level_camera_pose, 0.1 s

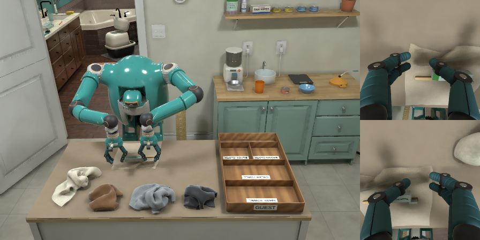R -370 1024 1428, 0 100 0, -100 0 0, 36, tips 0 -27 145, 12 26 147, -12 26 146. L -191 1024 1437, 0 100 -1, -100 0 -1, 36, tips 0 27 145, 12 -26 147, -12 -26 146. Base. Camera 1878, -2 48 87, 100 3 0
R407756607500600500400500500036t500500500i500500500m500500500 L452756609500600499400500499036t500500500i500500500m500500500 B500500500

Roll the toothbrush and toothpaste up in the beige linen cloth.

R408760606500600500400500500037 L452760609500600499400500499036
